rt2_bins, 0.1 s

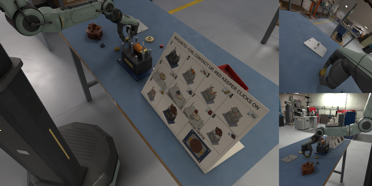R 499 -303 28, 1 0 -100, 70 -71 0, 17, tips 19 30 148, 21 79 150, 8 54 76, -14 50 69. Base. Camera -461 -545 738, 63 12 -77, 17 -99 -2

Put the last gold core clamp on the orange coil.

0 128 128 134 128 128 128 250 128 128 128 128 128 128 128 128 128 128 128 128 128 128 128
